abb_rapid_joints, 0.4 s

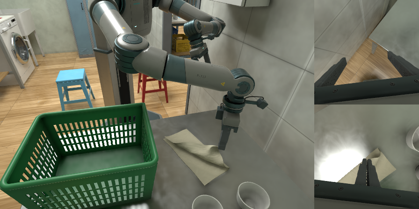R joints 73 38 -84 63 77 -80 13, 736 -388 73, 2 -5 -100, 21 -98 6, 3. L joints 67 15 -83 118 45 -104 95, 545 -16 153, 42 0 -91, 0 -100 0, 128. Torso joints 703. Camera 764 -921 589, -41 71 -57, 86 50 0
T_ROB_R: MoveAbsJ [73.1,38.4,-83.8,62.6,76.8,-80.2,13.1], vmax, fine, tool0;
T_ROB_R: g_MoveTo 3.0;
T_ROB_L: MoveAbsJ [66.9,14.9,-83.1,118.3,44.9,-104.1,94.7], vmax, fine, tool0;
T_ROB_L: g_MoveTo 128.0;
Set_torso [702.9];

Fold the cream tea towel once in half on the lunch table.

T_ROB_R: MoveAbsJ [75.1,42.7,-80.1,59.4,81.5,-83.0,21.9], vmax, fine, tool0;
T_ROB_R: g_MoveTo 0.2;
